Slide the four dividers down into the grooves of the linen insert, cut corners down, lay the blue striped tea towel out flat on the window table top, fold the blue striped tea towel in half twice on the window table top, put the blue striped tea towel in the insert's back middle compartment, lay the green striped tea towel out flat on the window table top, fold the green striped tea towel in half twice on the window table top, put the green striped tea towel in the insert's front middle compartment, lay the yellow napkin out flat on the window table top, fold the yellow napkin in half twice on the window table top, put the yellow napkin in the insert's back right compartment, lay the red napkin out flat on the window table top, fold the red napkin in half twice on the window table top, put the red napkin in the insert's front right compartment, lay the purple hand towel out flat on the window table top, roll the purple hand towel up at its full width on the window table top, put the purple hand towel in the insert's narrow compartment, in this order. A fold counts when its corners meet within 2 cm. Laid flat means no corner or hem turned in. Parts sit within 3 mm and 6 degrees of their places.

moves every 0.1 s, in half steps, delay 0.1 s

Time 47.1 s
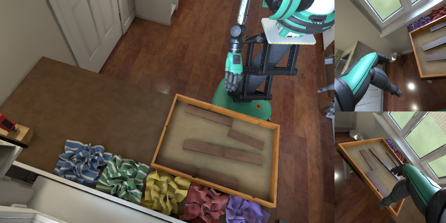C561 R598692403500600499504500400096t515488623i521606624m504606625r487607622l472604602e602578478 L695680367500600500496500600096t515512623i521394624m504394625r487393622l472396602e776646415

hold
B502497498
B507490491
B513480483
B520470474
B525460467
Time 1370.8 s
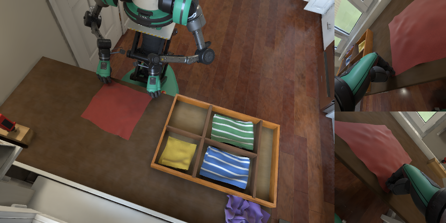C561 R438756441500600499492499400000t513546622i521550625m503549625r487547622l472549609e404728540 L503755418512599498512501599000t514445619i521453624m504453625r488453621l473451609e580725471

R503504503 L506504514
R503504503502498501500 L503502511
L504502507502500501500
hold
hold
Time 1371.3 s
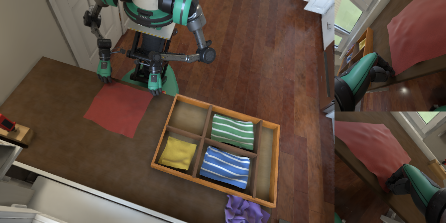C561 R439756441500600499494499400000t513546622i521550625m503549625r487547622l472549609e404727540 L505755421512599498512500599000t514445619i521453624m504453625r488453621l473451609e582725473

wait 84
R499502502 L500504500
R498504506500504500500
R496504507500506500500 L502504501
R495504509501506498500
R496504507502506499500 L502502499
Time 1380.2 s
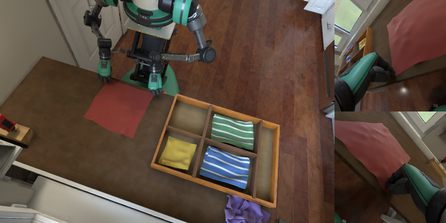C561 R438756442500600499491499400000t513546622i521550625m503549625r487547622l472549609e404728541 L505755421512599498512500599000t514445619i521453624m504453625r488453621l473451609e582725473

R496504505
hold
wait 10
R499492502499502502500i498484493 L502492501500502500500
R500478500499506502500t504514493i499489495m501496497r500502500l500502500 L500480500501504502500t503494497i499509496m501504497r500497500l500498500
R502464492499512502500t503501499i499501499m501503499r500506500l500505500 L491466495500510506500t502507502i500498500m500495500r500493500l499495500
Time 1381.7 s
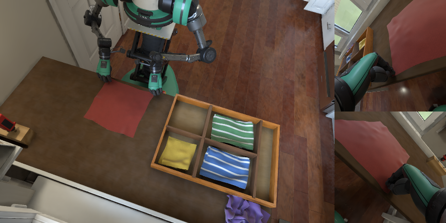C561 R438755443500600500489500401000t513547622i521550626m503549625r487547622l472549609e404728542 L506755421512599499512500599000t514445619i521453624m504453625r488453621l473451609e583724473

R504458485500516500500t502492502i500507501m500507501r500507500l500507500 L484458489501516511500t501516505i500492502m500493501r500493500l501494500
R507462475500520500500t501491502i500508501m500506501r500507500 L476460483503520511500t501518505i499491501m500493500r500493500l500494500
R509468469500522500500i500503500l500505500 L471466479503522511500t501518506i500491502m500493501l500495500
R506476471500518500500i499500499 L474476480502518509500i500492501
R505482481500512500500r500501500 L481484486500514506500
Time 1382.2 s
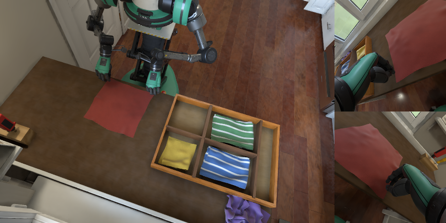C561 R439746438500600499474499403003t515538624i522557626m504556625r487556622l473557609e409731532 L501746418504600499526500597000t514445618i522452623m504450624r488444621l473443609e583723469

R503490490500506500500 L490490493501506504500
Lt501518507
L500500500499500502500
hold
Li500492503
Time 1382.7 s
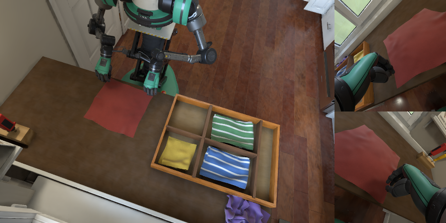C561 R440744435500600500469499405004t515537624i521556625m504556626r487557622l473559609e412732528 L498743416501600500532500595000t514444617i522452622m504449624r488443621l473441609e582722468

hold
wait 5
R500508500 L498506501
R501518502 L496516501
R503528503 L494526500
R503534503500502500500 L492532500
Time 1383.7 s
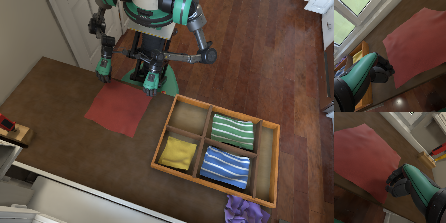C561 R440746436500600500469500405004t515537624i521556625m504556626r487557622l473559609e412732529 L497746416500600499532500595000t514444618i522451623m504449624r488443621l473441609e582722468

R503536503 L492534500502500501500
R503536503 L492534500
R502528501502500501500 L494526500
R502522501 L496518499
R502510501 L498508499
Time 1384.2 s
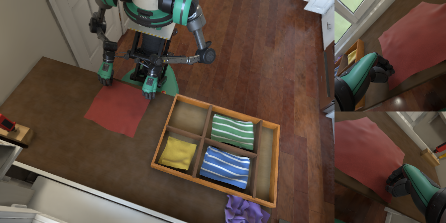C561 R440755436499600501468500405004t515537624i521556625m504556626r487557622l473559609e412732532 L495754416500600500532499595000t514444618i522451623m504449623r488443621l473441609e581724470

hold
R499500502
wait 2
R500502500 L500500500
L500502500
Rm500501500 L500504500
R500504500 L500504500
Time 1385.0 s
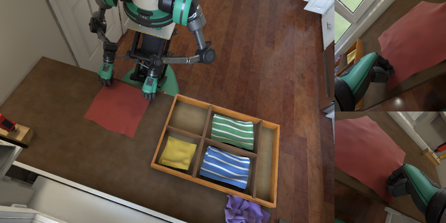C561 R441756436499600500468500405003t515537624i521556625m504556625r487557622l473559609e413733533 L495754416500600500532500595000t514444618i522451623m504449623r488443621l473441609e581724471

L500504500
L500504500
R501502504i500501500 L501504504
R502502507t501500501 L504504509m500494502
R503504511i500501501 L506504516m500493503
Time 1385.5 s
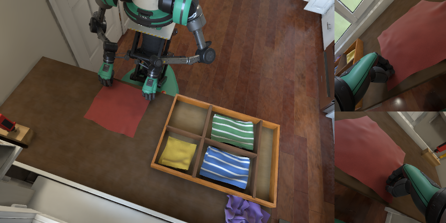C561 R441756436499600500468500405004t515537624i521556625m504557625r487557622l473559609e413733533 L495755416500600500532500595000t514444618i522451623m504449623r488443621l473441609e581724471

R504504514 L507504519m500492503
R506504516 L507504521i500491503m500491503
R505504518 L507504521i500489504m501490504
R503504518t500499500i501499499 L508504523i500488504m501489504
R504504516 L508504523i500487504m501489504
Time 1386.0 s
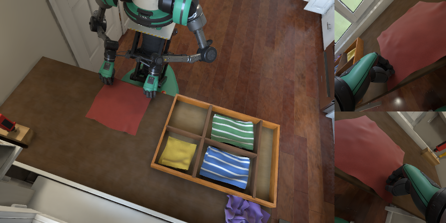C561 R442755440499600500468500405004t516538625i521557626m504557625r487557622l473559609e412732537 L497755421500600500532500595000t514444617i522451623m504448623r488443621l473441609e584724474

R506504516t499498500 L509504521i499486503m501488504
R506502516 L509504521i499484504m501488505
R504502514t499496501 L507504519i498483504m501488505
R502504509i499500500 L504504514i498483504m501488505
R501504504 Li497482504m501487505
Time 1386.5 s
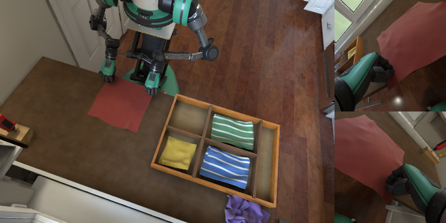C561 R443756443499600500468500405003t515538624i522556625m504557625r487557622l473559609e412732539 L499755425500600500532500595000t514443617i521449624m504446624r488443621l473441609e587723476

Li497481504
L501504502i500491503m501487506
Rt500496501 Li500492503m501486506
Rm500499500 Li500494502
Li500494502
Rt500495501 Li500494502m502486505
hold
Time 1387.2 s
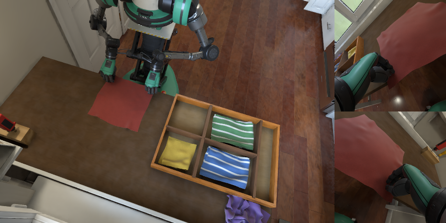C561 R443756444500600500468500405004t515537624i521556625m504556625r487557622l473559609e412732539 L499755426500600500532500595000t514443617i522450623m504445625r488443621l473441609e587723477

R499502502 Lm502485505
R501502504 L501504502i500494502
R501504504 L503504505
R500504506 L504504507m501485506
R500502506 L504504507i499494502
L503502505
